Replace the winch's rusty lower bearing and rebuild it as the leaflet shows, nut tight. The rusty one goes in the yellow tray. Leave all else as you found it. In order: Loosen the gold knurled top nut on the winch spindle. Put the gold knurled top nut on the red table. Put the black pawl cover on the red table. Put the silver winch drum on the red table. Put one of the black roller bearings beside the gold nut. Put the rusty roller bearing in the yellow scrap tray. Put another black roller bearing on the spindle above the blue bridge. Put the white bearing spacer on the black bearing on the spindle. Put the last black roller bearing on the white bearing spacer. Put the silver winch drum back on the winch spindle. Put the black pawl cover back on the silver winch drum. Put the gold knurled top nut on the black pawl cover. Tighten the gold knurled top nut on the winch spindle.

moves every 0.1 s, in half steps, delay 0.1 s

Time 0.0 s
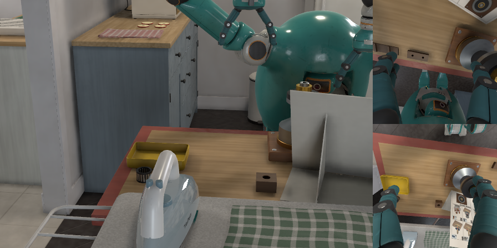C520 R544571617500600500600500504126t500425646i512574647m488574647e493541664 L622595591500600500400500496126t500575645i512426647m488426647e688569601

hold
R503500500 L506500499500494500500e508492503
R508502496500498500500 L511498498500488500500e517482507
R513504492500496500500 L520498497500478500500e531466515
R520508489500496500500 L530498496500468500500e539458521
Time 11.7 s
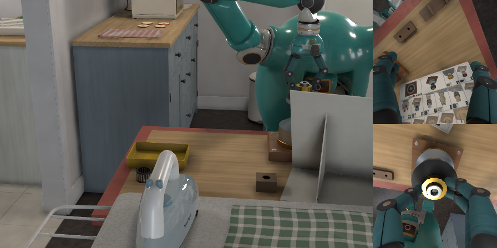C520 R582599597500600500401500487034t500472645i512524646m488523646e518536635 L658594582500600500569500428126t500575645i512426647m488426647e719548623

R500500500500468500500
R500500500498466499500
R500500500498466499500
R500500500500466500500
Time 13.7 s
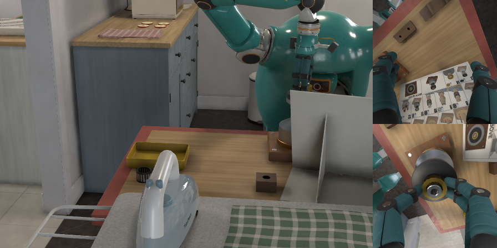C520 R582599597500600500458500409034t500472645i512524646m488523646e516540632 L658594582500600500569500428126t500575645i512426647m488426647e719548623

R500498503502416501500
R500498503502408501500
R500498503500406500500
R499498502500404500500e494516491
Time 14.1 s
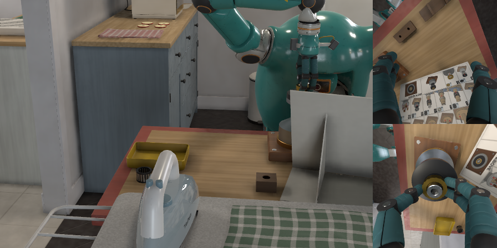C520 R582599597500600500514500401034t500472645i512524646m488523646e515542631 L658594582500600500569500428126t500575645i512426647m488426647e719548623

R499498502500404500500
R499498502502404501500
R499498502502406501500
R499498502500406500500e496514492
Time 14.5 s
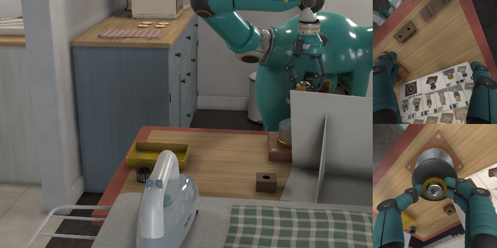C520 R582599597500600500576500435034t500472645i512524646m488523646e515545629 L658594582500600500569500428126t500575645i512426647m488426647e719548623

R498498503500406500500
R498498503500406500500
R499498502502406501500e499512492
R499498502502406501500
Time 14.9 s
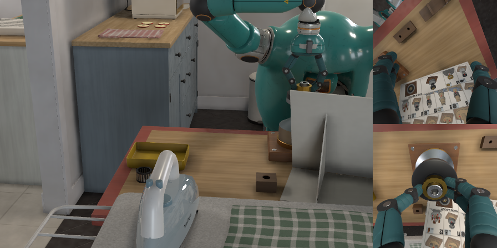C520 R582599597500600500600500499034t500472645i512524646m488523646e514547628 L658594582500600500569500428126t500575645i512426647m488426647e719548623

R499498502500406500500
R497498500499406502500e499514492
R497498500499406502500
R497498500500406500500
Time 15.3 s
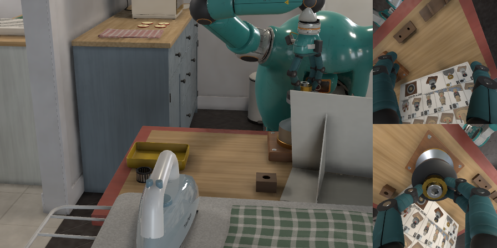C520 R583599597500600500576500564034t500472645i512524646m488523646e514550626 L658594582500600500569500428126t500575645i512426647m488426647e719548623

R497498500500406500500
R496498499500406500500e497514493
R497498500499406502500
R496498499499406502500e499498502
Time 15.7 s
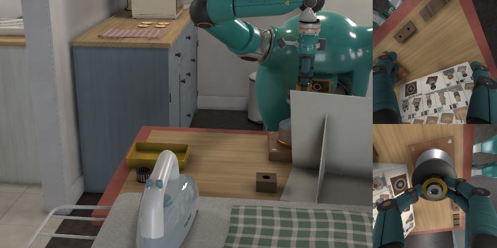C520 R582599597500600500516500599034t500472645i512524646m488523646e514552624 L658594582500600500569500428126t500575645i512426647m488426647e719548623

R497498498500406500500
R497498498500406500500
R497498498498410499500
R497498498498426499500e498510496
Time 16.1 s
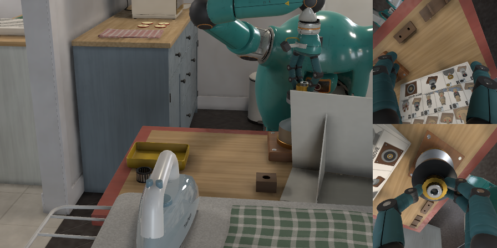C520 R582599597500600500448500585034t500472645i512524646m488523646e514553624 L658594582500600500569500428126t500575645i512426647m488426647e719548623

R498498499500446500500
R498498499499470502500
hold
hold
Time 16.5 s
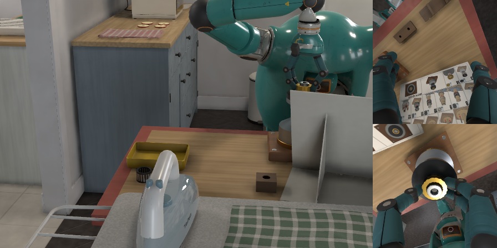C520 R582599597500600500418500557034t500472645i512524646m488523646e514554623 L658594582500600500569500428126t500575645i512426647m488426647e719548623

hold
hold
R498496499
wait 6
Rt500514496i500488497m500488497
Rt500501500i500499500m500499500
Rt500499500i500501500m500501500
Rt500498500i500503500m500503500
Rt500497500i500503500m500503500
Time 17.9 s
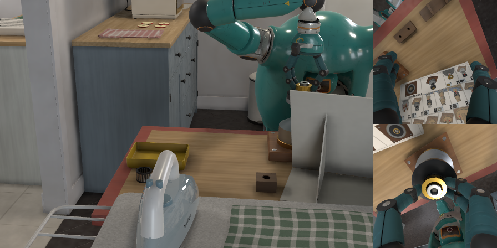C520 R582598597500600500417500556038t500470645i512525647m488525647e514554624 L658594582500600500569500428126t500575645i512426647m488426647e719548623

Rt500494500i500508500m500508500
R500500500
Rt500498500
R500500500
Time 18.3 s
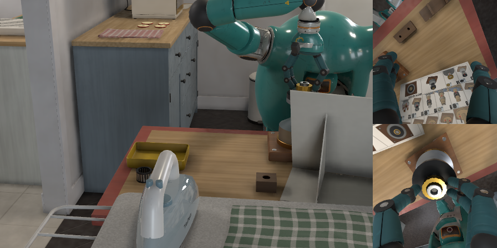C520 R582598597500600500417500556050t500465645i512532647m488531647e514554624 L658594582500600500569500428126t500575645i512426647m488426647e719548623

hold
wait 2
R500500500500522500500
R502500501500550500500
R500500500500576500500e500494503
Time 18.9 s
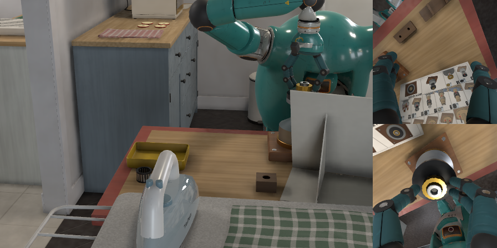C520 R582598597500600500421500562052t500465645i512534647m488533647e514554624 L658594582500600500569500428126t500575645i512426647m488426647e719548623

R500500500500596500500
R500500500500606500500
R502498501500608500500e500490507
R500500500500608500500
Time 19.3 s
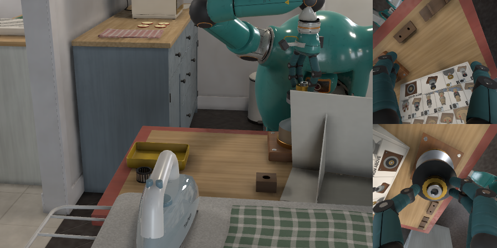C520 R582598597500600500477500597052t500465645i512534647m488533647e514551625 L658594582500600500569500428126t500575645i512426647m488426647e719548623

R500502500500608500500
R500500500498608499500e500488507
R499500502500606500500
R498500499500606500500
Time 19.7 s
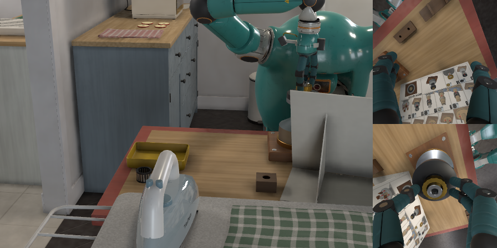C520 R582598597500600500555500583052t500465645i512534647m488533647e514549627 L658594582500600500569500428126t500575645i512426647m488426647e719548623

R498502499500608500500e501488508
R500500500500608500500
R500500500500606500500
R500500500500608500500e503490507
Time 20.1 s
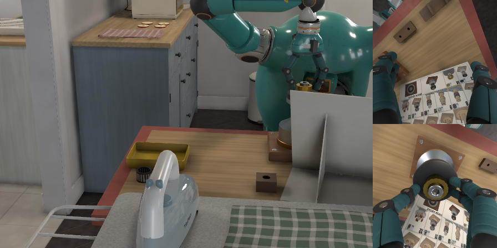C520 R582598597500600500598500518052t500465645i512534647m488533647e514546628 L658594582500600500569500428126t500575645i512426647m488426647e719548623

R502500501500608500500
R500500500500608500500
R500500500500608500500e501488508
R500500500500608500500
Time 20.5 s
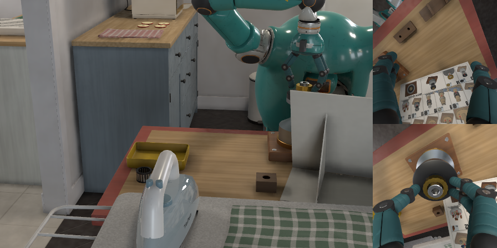C520 R582598597500600500580500440052t500465645i512534647m488533647e515543630 L658594582500600500569500428126t500575645i512426647m488426647e719548623

R500500500500608500500
R500500500498608499500
R500500500500608500500e503488510
R500500500500606500500
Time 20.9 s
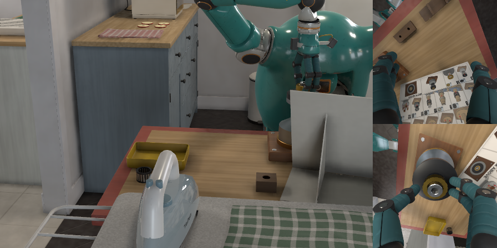C520 R582598597500600500511500401052t500465645i512534647m488533647e516539633 L658594582500600500569500428126t500575645i512426647m488426647e719548623

R500500500500606500500
R500500500500608500500e505484511
R500500500500608500500
R500500500500608500500e504494505
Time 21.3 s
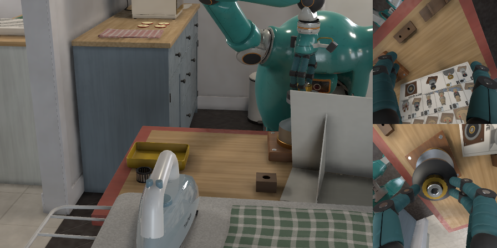C520 R582598597500600500436500423052t500465645i512534647m488533647e517536635 L658594582500600500569500428126t500575645i512426647m488426647e719548623

R500500500500604500500e500502500
R498500499500586500500e498502499
R500500500500562500500
R500500500500532500500
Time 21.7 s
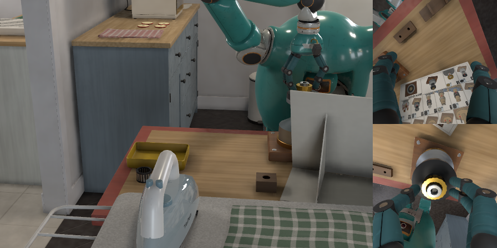C520 R582598597500600500401500487052t500465645i512534647m488533647e518536636 L658594582500600500569500428126t500575645i512426647m488426647e719548623

Re500504497
hold
R500500500500500500500
hold
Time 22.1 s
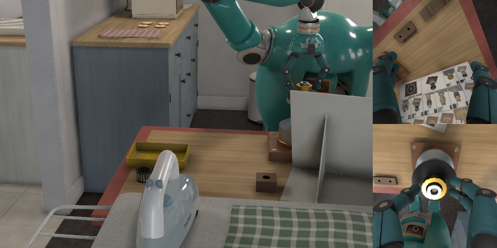C520 R582598597500600500400500501052t500465645i512534647m488533647e518536635 L658594582500600500569500428126t500575645i512426647m488426647e719548623

Rt500504501i500495500m500495500
hold
Rt500505500i500494500m500495500
Rt500506500i500494500m500494500
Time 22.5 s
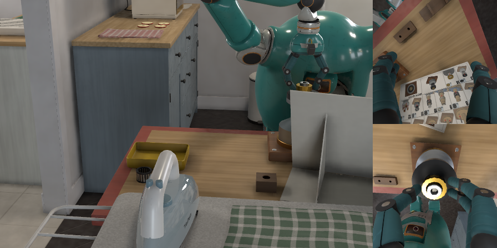C520 R582598597500600500400500502045t500468646i512530647m488530647e518536636 L658594582500600500569500428126t500575645i512426647m488426647e719548623

Rt500506500i500494500m500494500
Rt500501500i500494500m500494500
Rt500506498i500495499m500496499
Rt500518494i500488496m500488496
Rt500529489i500481493m500481493
Rt500531487i500478492m500478492
